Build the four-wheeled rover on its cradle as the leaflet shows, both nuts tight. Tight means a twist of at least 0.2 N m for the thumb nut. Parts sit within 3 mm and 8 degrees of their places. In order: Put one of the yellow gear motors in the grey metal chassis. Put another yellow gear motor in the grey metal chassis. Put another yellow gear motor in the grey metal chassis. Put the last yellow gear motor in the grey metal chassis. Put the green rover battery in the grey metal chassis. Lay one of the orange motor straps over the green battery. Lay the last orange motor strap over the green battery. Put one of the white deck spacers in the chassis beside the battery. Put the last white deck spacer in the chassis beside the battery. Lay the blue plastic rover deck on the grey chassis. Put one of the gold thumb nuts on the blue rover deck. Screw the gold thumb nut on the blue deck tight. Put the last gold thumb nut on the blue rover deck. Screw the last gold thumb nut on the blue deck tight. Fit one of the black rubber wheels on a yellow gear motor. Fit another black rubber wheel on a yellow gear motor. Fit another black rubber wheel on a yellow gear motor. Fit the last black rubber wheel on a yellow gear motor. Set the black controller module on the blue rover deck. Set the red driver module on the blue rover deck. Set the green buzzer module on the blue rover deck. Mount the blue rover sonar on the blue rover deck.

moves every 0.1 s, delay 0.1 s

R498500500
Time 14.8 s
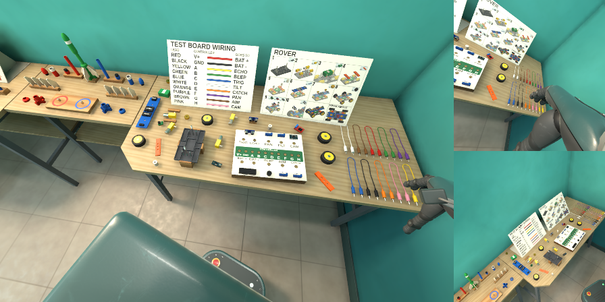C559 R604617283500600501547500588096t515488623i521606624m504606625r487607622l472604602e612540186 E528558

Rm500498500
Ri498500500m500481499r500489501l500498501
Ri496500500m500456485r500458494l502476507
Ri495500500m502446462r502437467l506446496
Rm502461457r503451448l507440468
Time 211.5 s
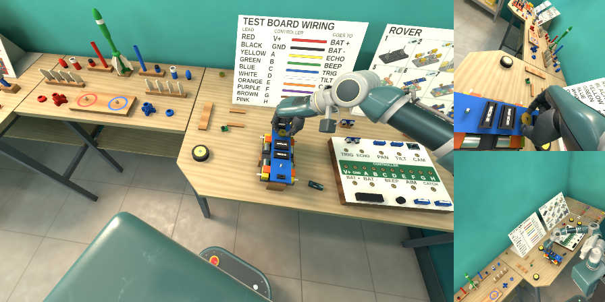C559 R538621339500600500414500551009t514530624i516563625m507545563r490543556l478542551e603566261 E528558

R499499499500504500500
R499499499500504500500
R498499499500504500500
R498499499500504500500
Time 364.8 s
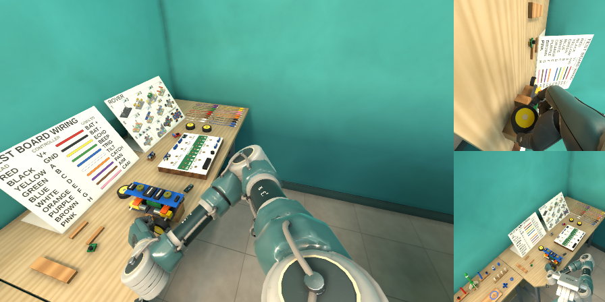C537 R443643337525556579405500530033t515514624i516580626m506545563r490543556l478542550e513586342 E447537

R503499503500499500500
R503499503
R502499503t503526495
R501500503
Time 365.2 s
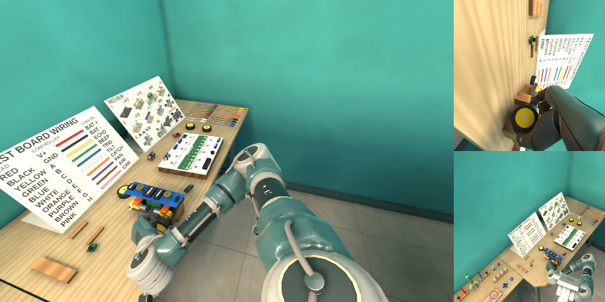C537 R444643339524556579404500529033t515514624i516580626m506545563r490543556l478542550e516585343 E447537

R501499503
R502499503
R502499504
R502500504
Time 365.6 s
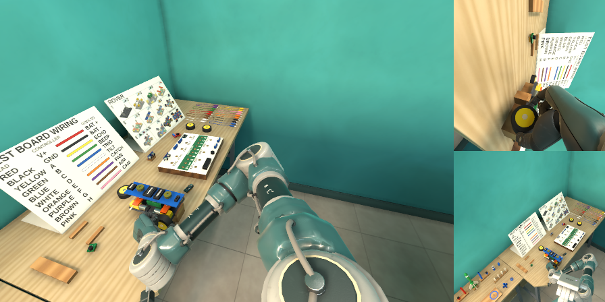C537 R445643341524556579404500529033t516514624i516580626m506545563r490543556l478542550e517585343 E447537

R502500504
R502499503
R502499504
R502500504
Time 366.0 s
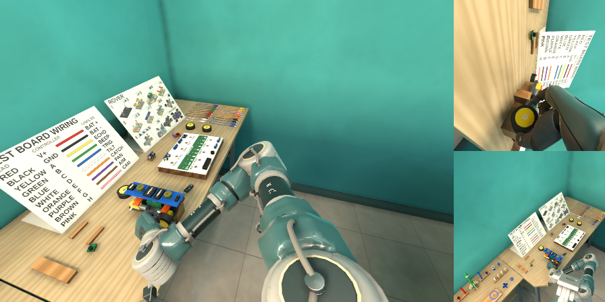C537 R445643343524556579404500529033t517514624i516580626m506545563r490543556l478542550e519584343 E447537

hold
hold
R500500499500500500500
hold
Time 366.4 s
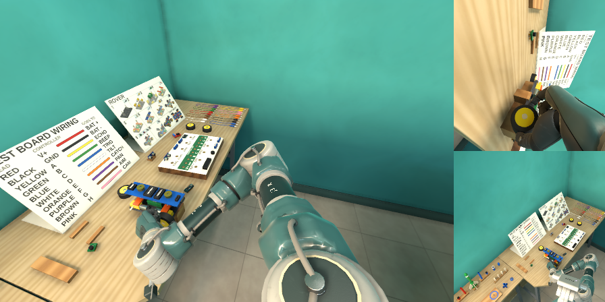C537 R445643344524556579404501528033t517514624i516580626m506545563r490543556l478542550e520584344 E447537

hold
hold
R500499499
Rt500526495
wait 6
Rt499521496i501479496
R501500501t500508499i500492499
R502500503501501500500t500499500i500501500
Rt500499500
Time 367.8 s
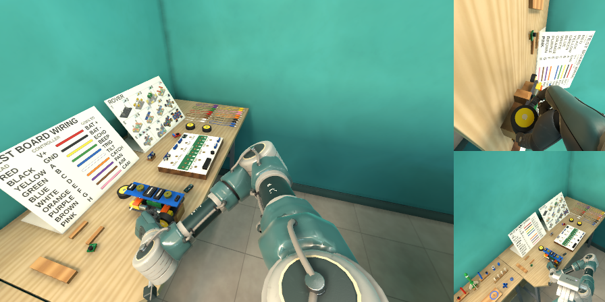C537 R445643343524556579404501528034t516513624i515580626m506545563r490543556l478542550e519584343 E447537

Rt500498500i500501500
Rt500498500i500502500
Rt500495500i500505500m500500501r500499501l500500501
Rt499491500i500510500m500499505r500498504l500499503
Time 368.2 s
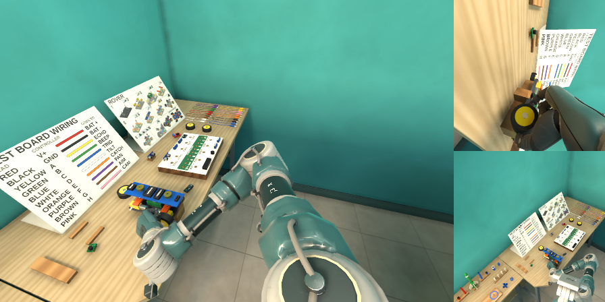C537 R445643344525556579404500529038t517511624i516583626m506545563r490543556l478542550e520584343 E447537

Ri500507500m500498507l501497504
Rm500499507r500499506l500499504
Rt499499500m500500506r500499505l500500502
Ri499500500r500499504l500500502
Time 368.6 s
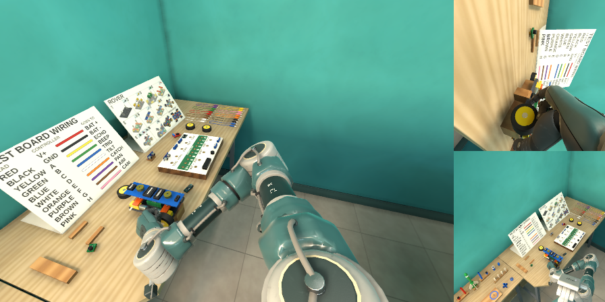C537 R445643344525556579404500529050t516502624i516591626m506543570r490541560l478539555e520584343 E447537

Rm500501503r500500502
Rr500500502l501500502
Rm500500501
R499497495l500500502
R496495489l500500502
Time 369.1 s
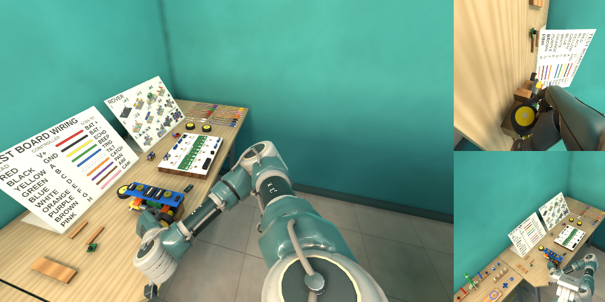C537 R445643344525556579404500529050t515502624i515591626m506544574r490540565l479540557e520584343 E447537

R487489478
R477483471499501500500
R461481481498503500500e458501495
R449482499497505501500e456496494
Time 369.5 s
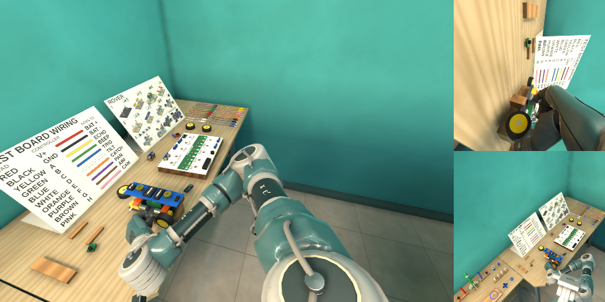C537 R440638336525556579404500530050t515502624i515591626m506544574r490540566l479540559e511586342 E447537

R443485514497506502500e460494493
R444489523496506502500e465494492
R446492529496506502500
R448494532496506503500
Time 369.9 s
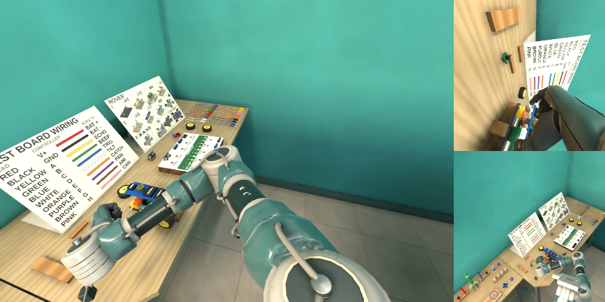C537 R418633340530560574407501538050t515502624i515591626m506544574r490540566l479540559e494584339 E447537

R451499536496506503500
R455503541496505503500e470498486
R462510546497505503500e473499485
R469516549498505503500
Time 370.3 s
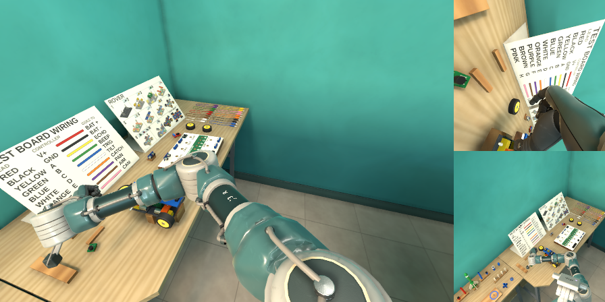C537 R396632355536566566411501546050t515502624i515591626m506544574r490540566l479540559e480583333 E447537

R484525547498504503500
R499530542498503503500
R507524530
R506514515
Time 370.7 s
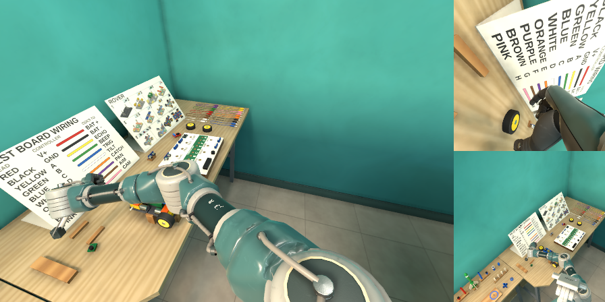C537 R389642375538570560415501553050t515502624i515591626m506544574r490540566l479540559e472587327 E447537

R503505504
R502501500
hold
hold
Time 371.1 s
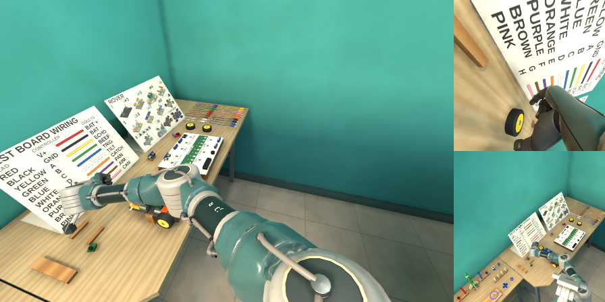C537 R390646379538570560415500553050t515502624i515591626m506544574r490540566l479540559e472588326 E447537

R503504503
R505509506
R508513509
R508513510
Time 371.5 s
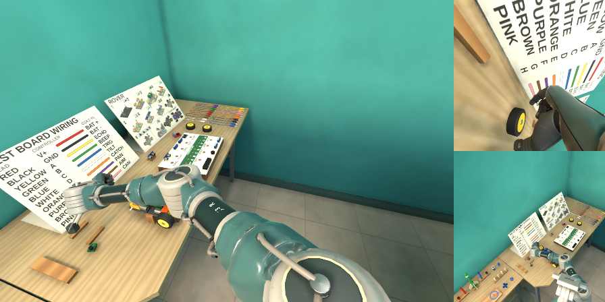C537 R391648381538570561415500553050t515502624i515591626m506544574r490540566l479540559e473589326 E447537

R507510508
R504505504
R502502501
hold
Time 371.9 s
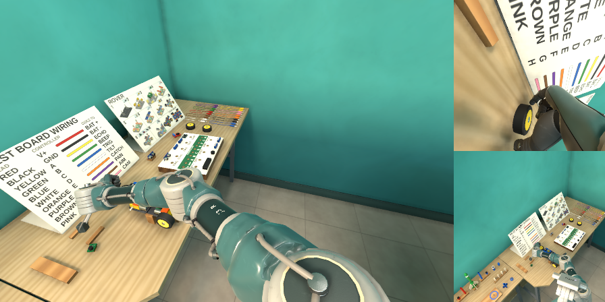C537 R393653384538570561415500553050t515502624i515591626m506544574r490540566l479540559e474591326 E447537

hold
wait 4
R501498499
hold
hold
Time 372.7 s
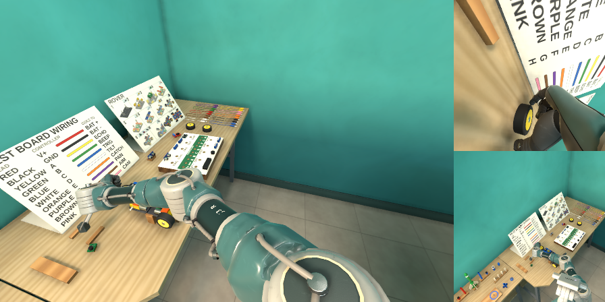C537 R393653384537570561415500553050t515502624i515591626m506544574r490540566l479540559e474591326 E447537

hold
Rt500505500i500496500
hold
Rt500505500i500496500
Rt500504500i500496500
Rt500504500i500496500
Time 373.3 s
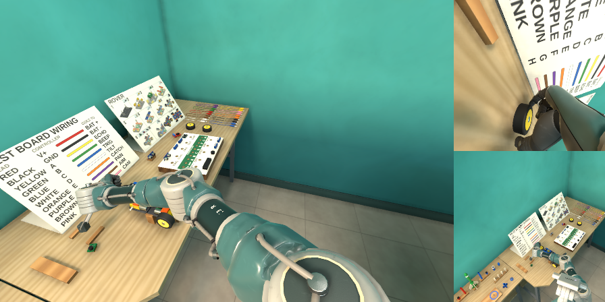C537 R393653384537570561415500553042t515508624i515587626m506544574r490540566l479540559e474591326 E447537

Rt500504500i500496500
Rt500504500i500496500
Rt500504500i500495500
Rt500499500i500501500
Rt500507499i501492499m500500499l500500499
Rt501517498i502483498m500500497r500500497l500500498
Rt502525496i503476496l501500497
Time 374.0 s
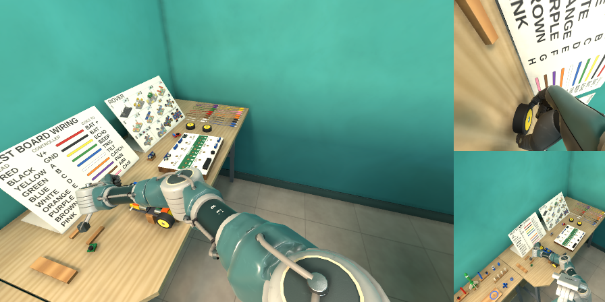C537 R393653384537570561415500553035t515513624i515581625m506544574r490540566l478540559e474591326 E447537

Rm500500497r500500497
Rt502526495i502474495m500500497r500500497l501501498
Rm500500497r500500497l500500498
Rm500500497r500500497l500500498
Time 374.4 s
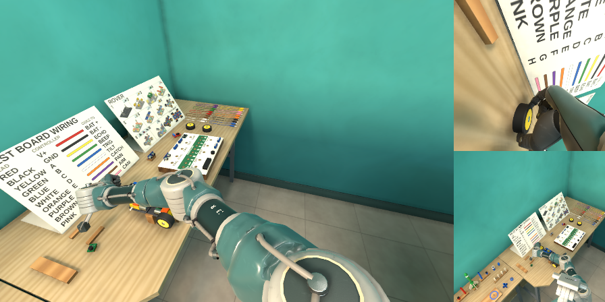C537 R393653384537570561415500553033t515514624i515580625m506544570r490540561l479540556e474591326 E447537

Rm500500497r500500497l500500498
R501495498
R501487498m500500497r500501498l500501498
R501470496500499500500e507485511
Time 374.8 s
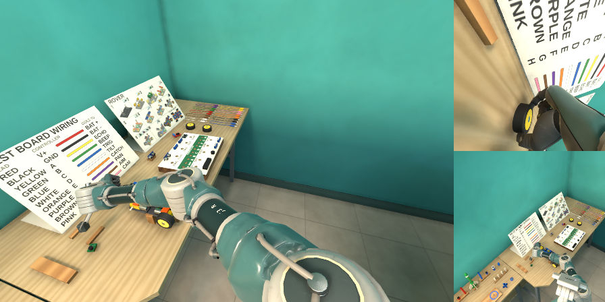C537 R393652384537570561415500553033t515514624i514580625m506544566r490540558l479540553e474591326 E447537

R503451492e513475517
R506443486496491500500m500501498r499501499l500501499
R509450481490478499500
R512460479486468497500
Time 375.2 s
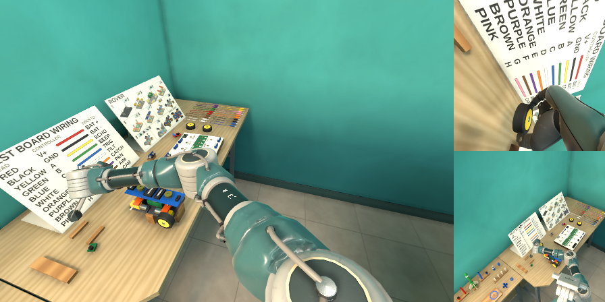C537 R395632380531573561410502543033t515514624i514580625m506544563r490541557l478542552e482582334 E447537

R512469478485465495500t501525495r500502499
R510475476485464493500
R508481476485464491500
R507485476485465489500
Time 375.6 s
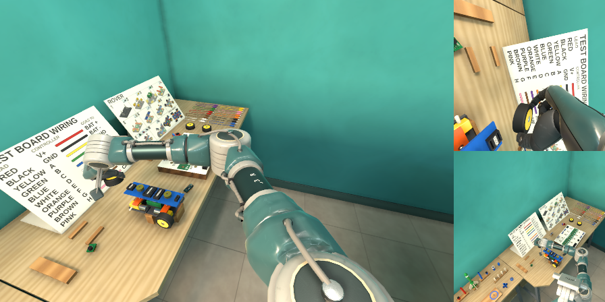C537 R398621371508583555401514492033t515514624i514580625m506545563r490543556l478542551e499574343 E447537

R507489476486465487500
R507492476488465485500
R507496475490465483500
R506499475493465481500e468494490
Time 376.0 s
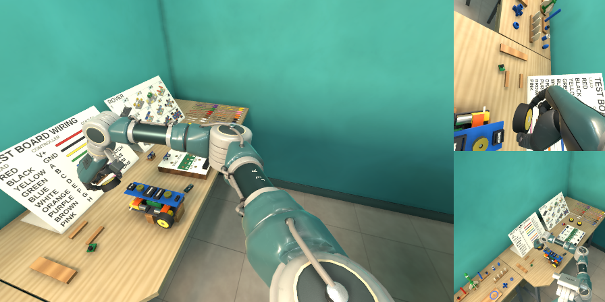C537 R401617361501591541423527442033t515514624i514580625m506545563r490543556l478542551e498570343 E447537

R506503475495466480500e464493487
R505507476498467479500e460493484
R505510476502467479500
R505512477505467479500
